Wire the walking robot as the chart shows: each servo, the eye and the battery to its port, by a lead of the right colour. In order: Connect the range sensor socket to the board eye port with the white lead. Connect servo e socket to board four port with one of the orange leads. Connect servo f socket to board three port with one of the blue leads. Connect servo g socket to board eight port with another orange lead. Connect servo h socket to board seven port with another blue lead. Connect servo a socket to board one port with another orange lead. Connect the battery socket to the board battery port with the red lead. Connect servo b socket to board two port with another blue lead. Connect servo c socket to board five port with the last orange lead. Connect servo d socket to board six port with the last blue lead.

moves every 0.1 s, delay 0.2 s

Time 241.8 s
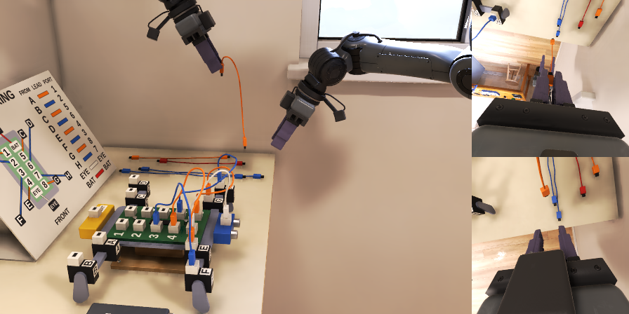C523 R522602512451587505511500599031e609543455 L488556515548587494513500599013e396491475

hold
hold
hold
hold
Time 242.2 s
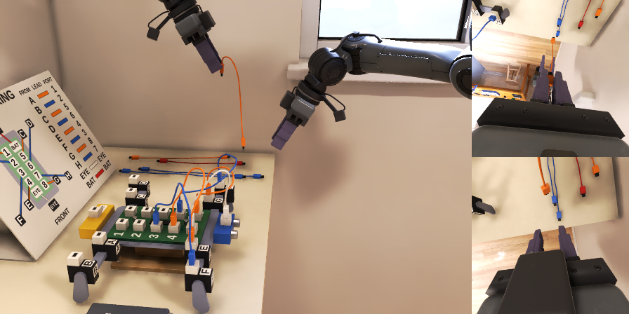C523 R522602512451587505511500599031e609543455 L488556515548587494513500599013e396491475

hold
hold
hold
hold
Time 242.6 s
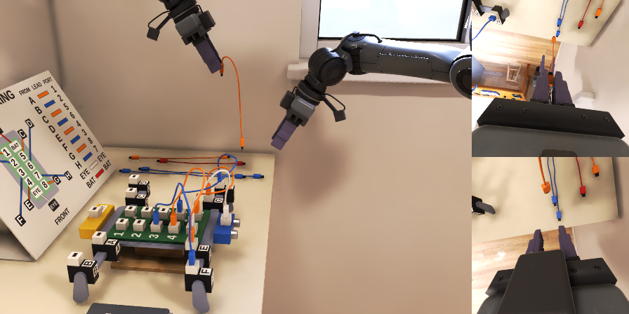C523 R522602512451587505511500599031e609543455 L488556515548587494513500599013e396491475

hold
hold
hold
hold
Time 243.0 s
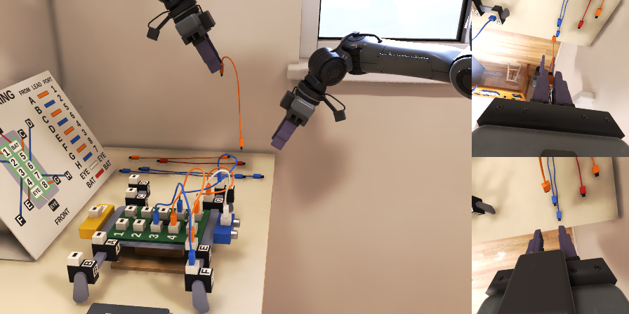C523 R522602512451587505511500599031e609543455 L488556515548587494513500599013e396491475

hold
hold
hold
hold
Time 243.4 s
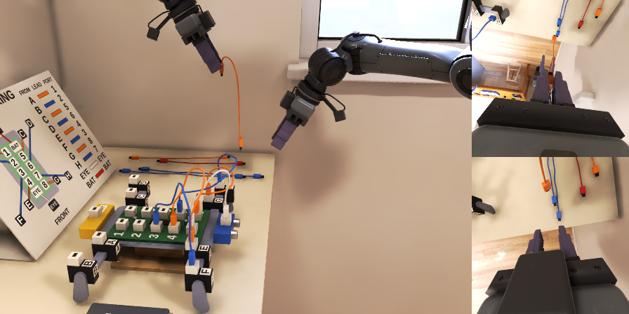C523 R522602512451587505511500599031e609543455 L488556515548587494513500599013e396491475

hold
hold
hold
hold
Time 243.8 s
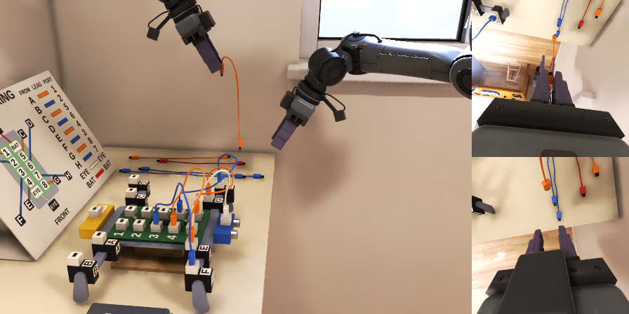C523 R522602512451587505511500599031e609543455 L488556515548587494513500599013e396491475

hold
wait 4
R496501502
R492501503
R486501505500499501500
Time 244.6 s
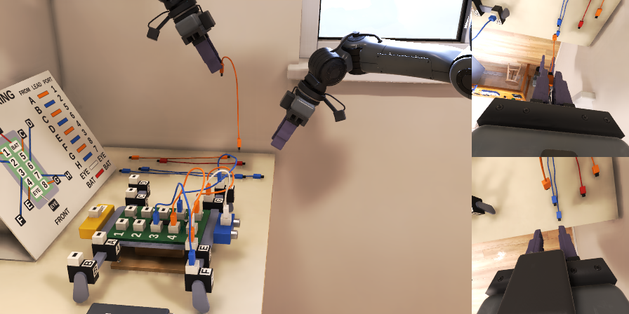C523 R522602512451587505511500599031e609543455 L488556515548587494513500599013e396491475

R483502506500498501500
R480502506
R479502505500499499500
R479501504
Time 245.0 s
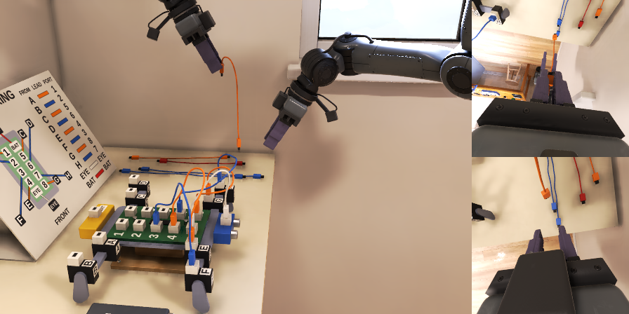C523 R516603514450587504510501600031e605542458 L488556515548587494513500599013e396491475

R479501504500499500503
R479501503
R480501502
R484501500
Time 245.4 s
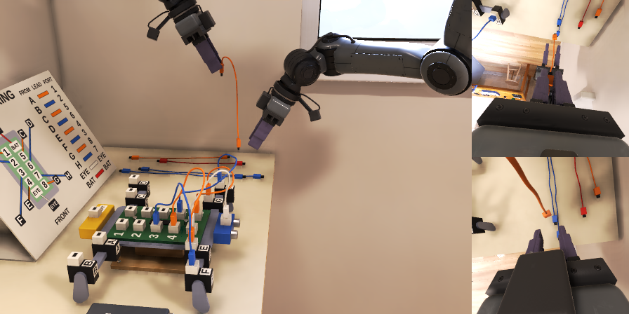C523 R507603516451587503508501600031e597542462 L488556515548587494513500599013e396491475

R490501500501500500495
hold
R499500500500500500500
R500500500500500500505
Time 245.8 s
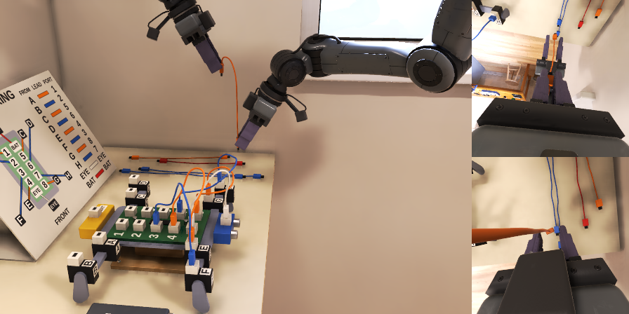C523 R500604516451587504508500600034e592541464 L488556515548587494513500599013e396491475

hold
hold
hold
hold
hold
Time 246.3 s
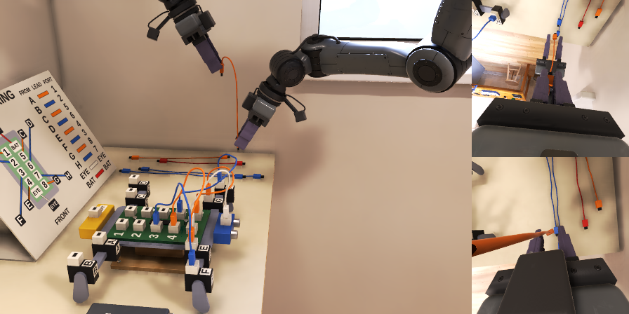C523 R500604516451587504508500600029e592541464 L488556515548587494513500599013e396491475

R500500500500500500471
hold
hold
hold
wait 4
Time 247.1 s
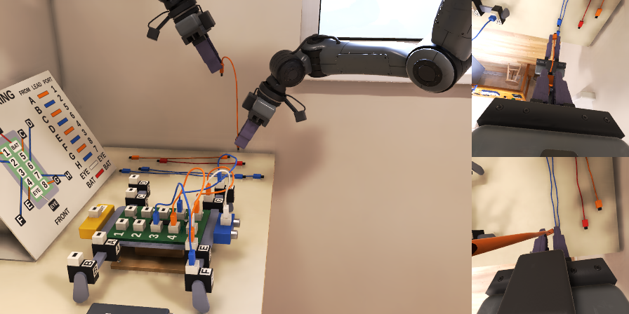C523 R500604516451587504508500600014e592541464 L488556515548587494513500599013e396491475

R500500500500500500515
R500500500500500500508
hold
hold
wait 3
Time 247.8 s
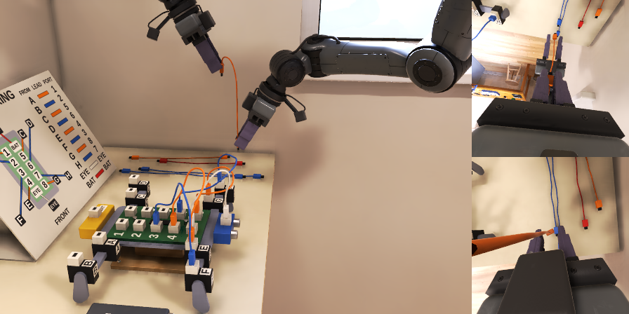C523 R500604516451587504508500600024e592541464 L488556515548587494513500599013e396491475

hold
R500500500500498500500
R501500500500494500500
R501500501500491500500
R500500501500488501500
R500500501499487500500
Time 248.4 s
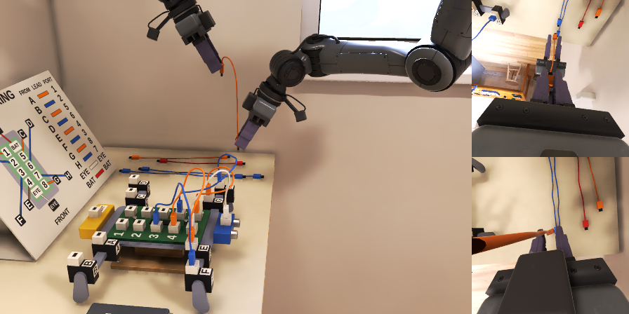C523 R500604516451587502504500600022e592540465 L488556515548587494513500599013e396491475

R501500501499487500500
R501500501500490500500
hold
hold
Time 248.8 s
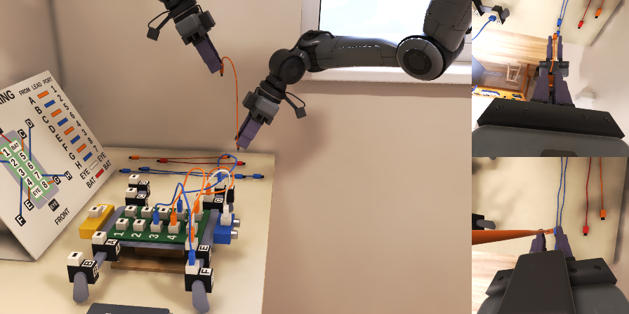C523 R500604517451587492485500599022e589536471 L488556515548587494513500599013e396491475

hold
hold
R500500500500500500478
hold
hold
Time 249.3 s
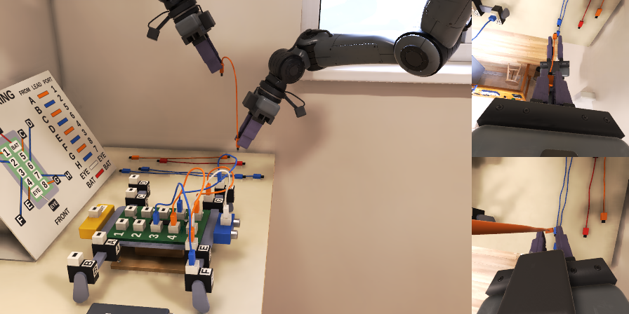C523 R500604517451587490481500598022e588535472 L488556515548587494513500599013e396491475

hold
hold
hold
hold
hold
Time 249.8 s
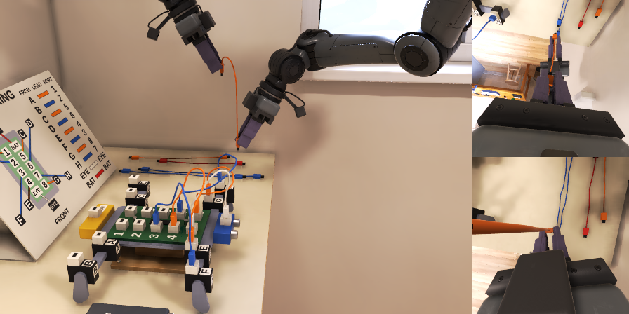C523 R500604517451587490481500598013e588535472 L488556515548587494513500599013e396491475

hold
Re507495509
Re512489516
Re512486518
R500500500e510484517
Re509484517
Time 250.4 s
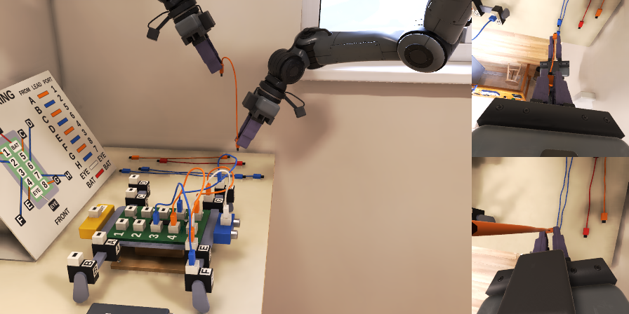C523 R500604517451587491481500598013e591533476 L488556515548587494513500599013e396492475

Re508483516
R499499500e505486513 L499500499
R497498499500501500500 L497501498
R493498496 L494504495
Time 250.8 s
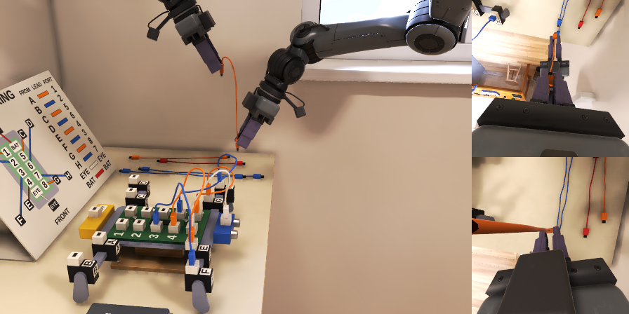C523 R500604517451587490481500598013e595526483 L488556515548587494513500599013e396492475

R488495493500502500500 L490506490
R483492492500503500500 L485509486
R479491490500504500500 L481512484
R478490489500504500500 L480514484500499500500
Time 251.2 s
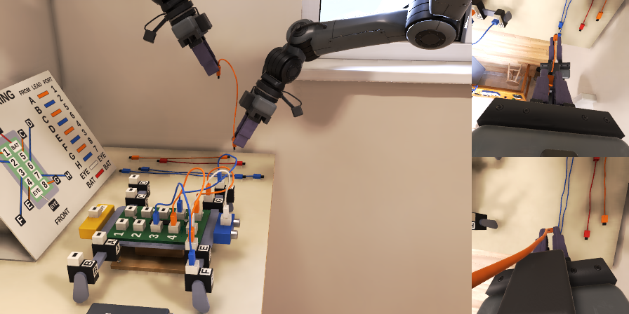C523 R497603515451587491483500599013e594525484 L485558512548587494513500599013e394490472

R478490489500504500500 L479513483
R478490490500505500500 L479512483
R478490490500505500500 L479512483
R478490490500504500500 L479512483
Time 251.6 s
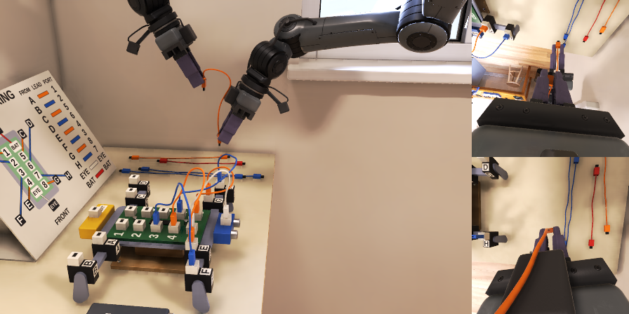C523 R488599511451587494489500599013e590526483 L477563505548588494512500599013e388483463

R477490490500504500500 L479512482
R477490490500504500500 L479512482
R477490489500504500500e484498500 L479512482
R478490489500504500500 L479512483
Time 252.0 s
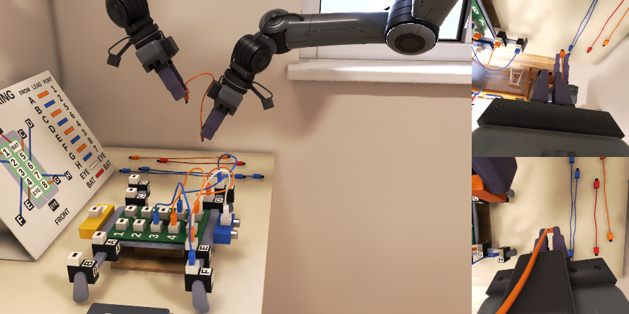C523 R478594506450587498496500600013e583527482 L468569498548587494512500599013e385475456

R477489490501504499500 L478513483
R477490490500504499500 L478513483500499500500
R477491490500505500500 L478512483
R478492491500505500500 L480512483
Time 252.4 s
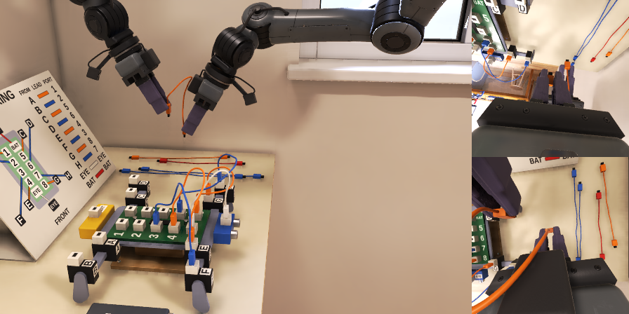C523 R468590502451587501502500600013e576526482 L458574490548587494512500599013e384467451

R481492492500504500500 L482512484
R485493493 L485510488
R490495495500502500500 L491506492
R495497497 L495503495
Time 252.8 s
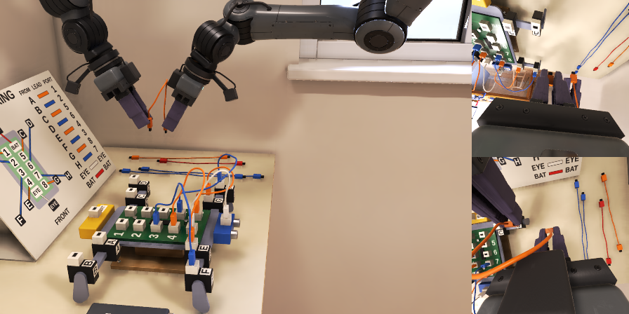C523 R458586498451587504509500600013e567526480 L449580482548587494511500599013e384462449

L497502498
R499500500
hold
hold
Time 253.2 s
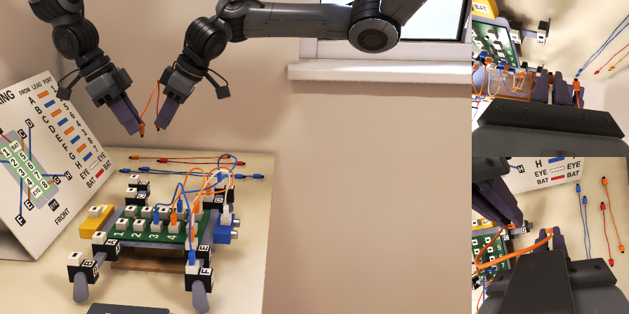C523 R455584496451587505511500599013e565525479 L446582480548587494511500599013e384461448

Re501497503
R500499500e501490510
Re501484516
Re501481517
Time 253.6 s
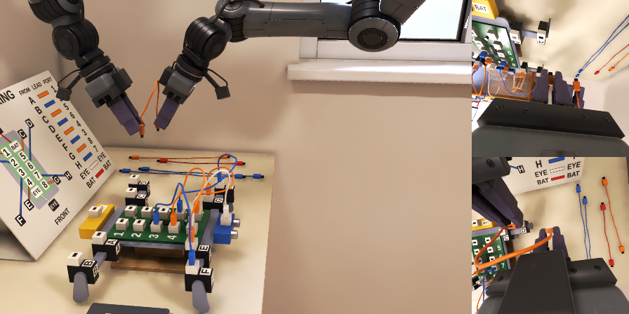C523 R455584496451587505511500599013e565525479 L446582480548587494511500599013e384461448

Re500482515
hold
hold
hold
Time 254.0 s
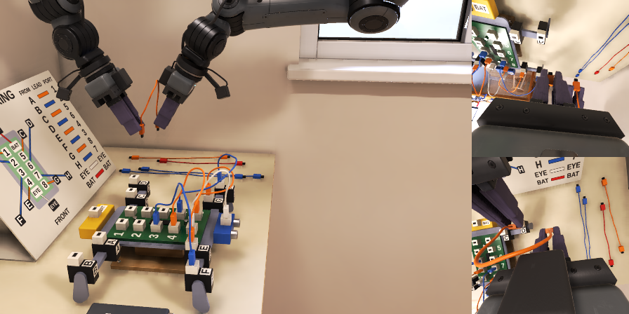C523 R455584496451587505511500599013e565517486 L446582480548587494511500599013e384461448

B498500500
B489500500
R500501499 B477500500
B464500500
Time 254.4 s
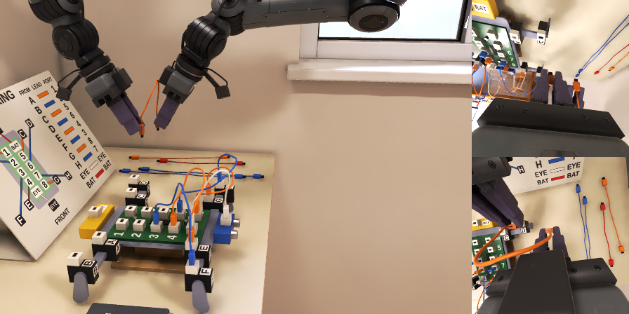C523 R455584496451587505511500599013e565517486 L446582480548587495511500599013e384461448

B454499501
L500500498 B446499501
B440500500
B437500500
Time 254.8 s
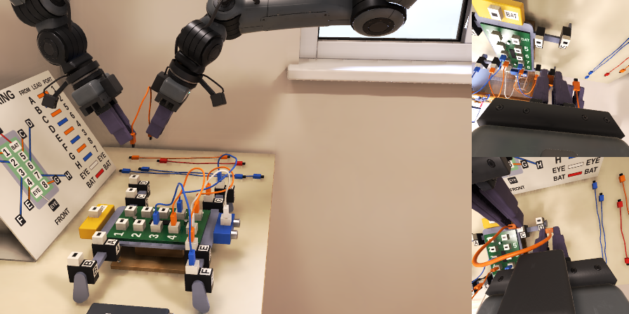C523 R453584479451587505511500599013e563517472 L444582463548587494511500599013e382461433

B437499501
L500500500500500499500 B441499501
B447500500
B455500500
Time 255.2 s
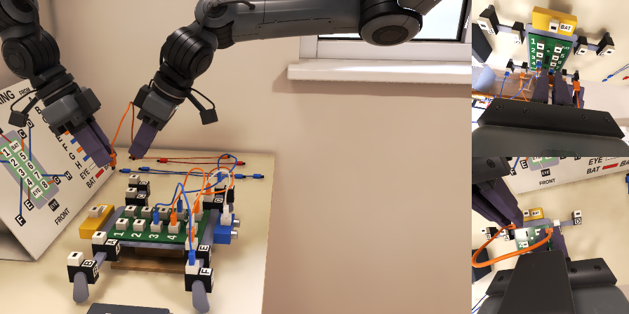C523 R450584451451587505511500599013e560517445 L441582435548587495511500599013e379461406

B464500500
B476500500
B489500500
hold
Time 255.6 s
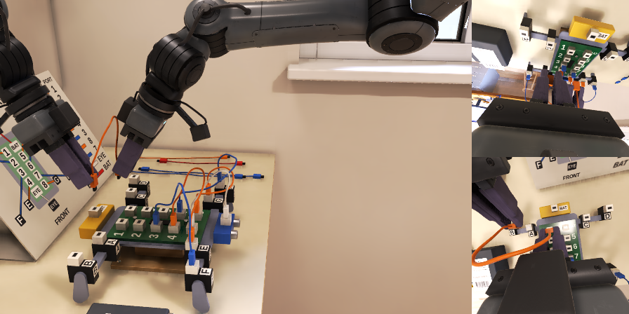C523 R448584432451587505511500599013e558517424 L439582416549587494511500599013e377461385

hold
hold
R500500499
hold
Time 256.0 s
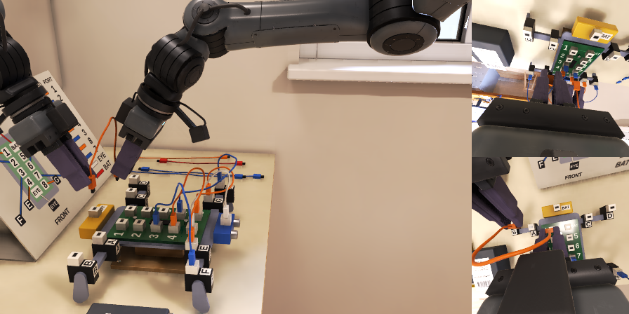C523 R448584431451587505511500599013e557517422 L439582415549587495511500599013e376461383

hold
R500504500 L500504500
R500510499 L500509500
R500515499 L500514500
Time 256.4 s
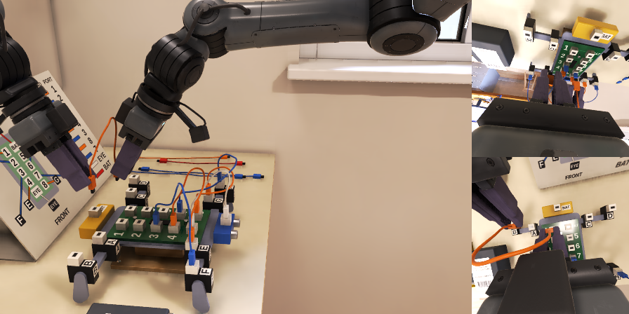C523 R448584431451587505511500599013e557517422 L439582415549587495511500599013e376461383

R500519500500500499500 L500518500
R500521500 L500520500
R500521500 L500520500
R500520500 L500520500
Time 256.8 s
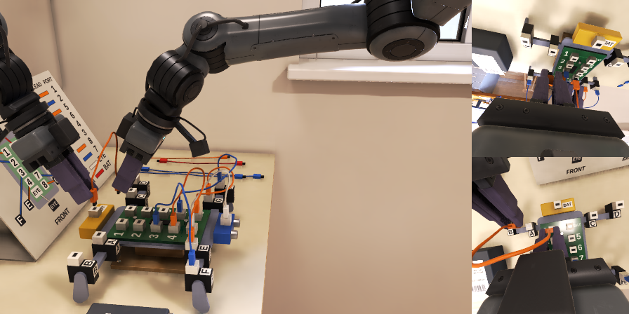C523 R448592431452588505510500599013e556519420 L439589415549587494511500599013e376466384

R501519500 L500519500
R501515499 L500515500
R501511499 L501511500
R500507500 L500507500
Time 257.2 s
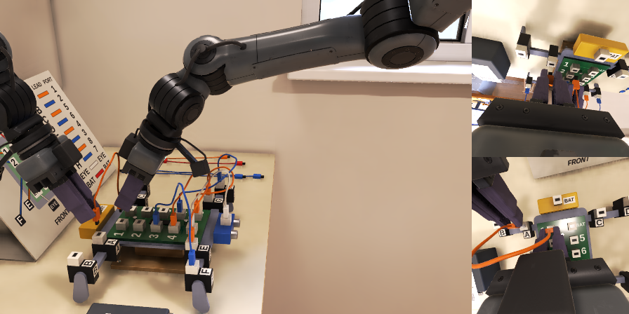C523 R448600431452588505510500599013e555521417 L439597415549587494511500599013e377474386

hold
L500501500
hold
L500500500
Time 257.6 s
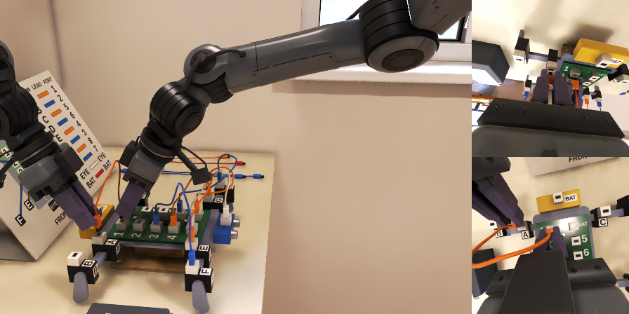C523 R448603430452588505510500599013e555522416 L439600415549587494511500599013e377476386

hold
R500500500
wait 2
L500500501
hold
L501500501500501500500
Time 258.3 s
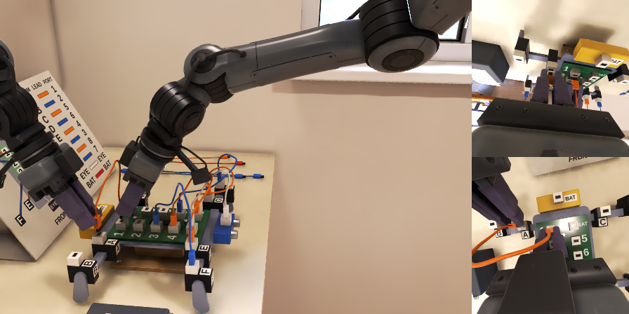C523 R448603430452588505510500599013e555522416 L439600415549587494511500599013e377477386

hold
L500500500
R500501500
R499502500500500499500 L499501499
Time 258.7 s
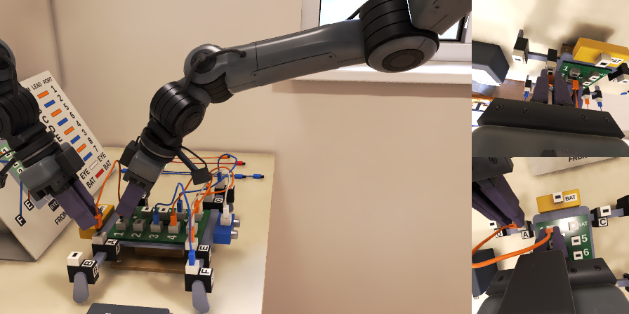C523 R448603430452588505510500599013e555522416 L439600415549587494512500599013e377477387

R499503500 L499503499
R499503500 L499503499
R500503500 L500503499
R500502500 L500503500
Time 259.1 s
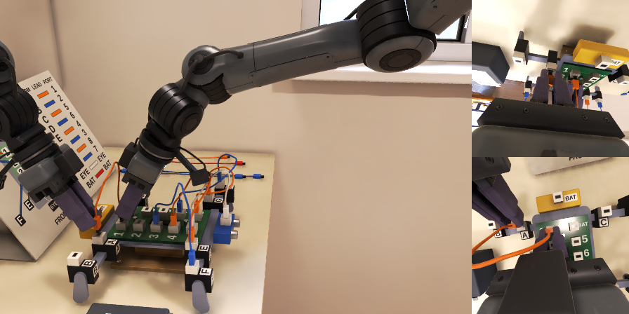C523 R448604431453588505510500599013e554522416 L439600415549587494512500599013e377477387

R500502500 L500503500
R499503500e498497502 L500503501
R499504500 L500503500
L499504500
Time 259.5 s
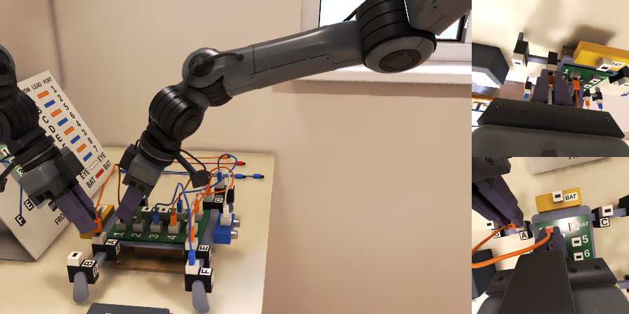C523 R448605431453588505510500599013e553522416 L439602415549587494512500599013e377478387

L499505500
L499504500500499501500
hold
hold
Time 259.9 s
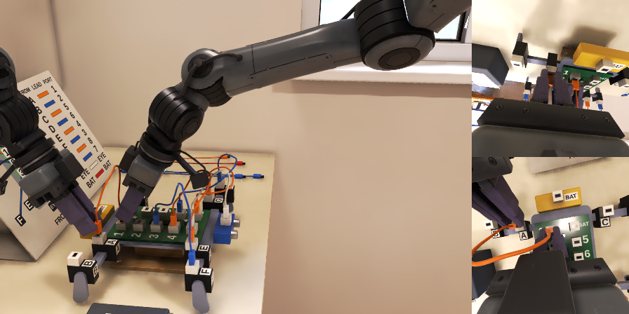C523 R448605431453588505510500599013e553521416 L439602415550587494512500599013e378479387

L499502500
L499501500
L499500500500500501500
L499499500
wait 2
R499503500 L499501500
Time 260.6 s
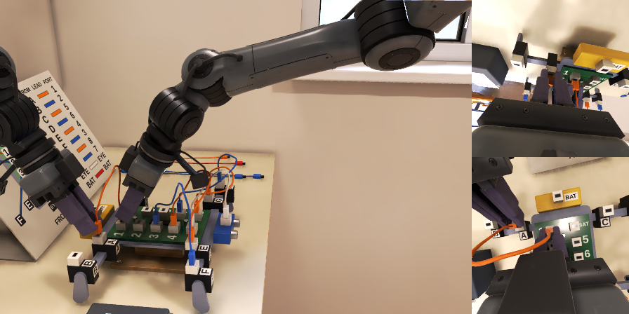C523 R448605431453588505510500599013e553521416 L439602415549587494511500599013e378479387

R499507500e499503501 L499505500e500505500
R499510500 L499508500
R499509500e499507500 L499507500e500507500
hold
hold
